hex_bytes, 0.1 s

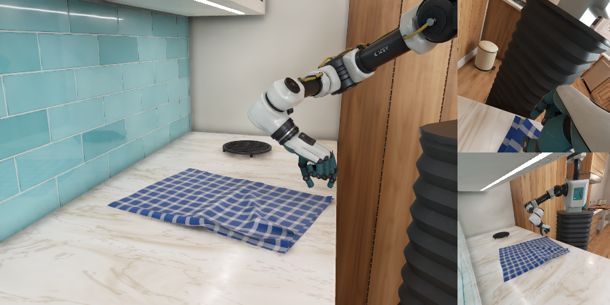R 226 329 883, 20 98 7, 88 -15 -46, 19, tips 15 23 124, 15 71 125, 6 43 74, -10 40 66, -21 39 59. Camera 376, 0 27 96, 100 0 0

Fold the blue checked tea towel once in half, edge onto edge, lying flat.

8088247F17F979C73BCDA800800800800800800800800800800800800800800800
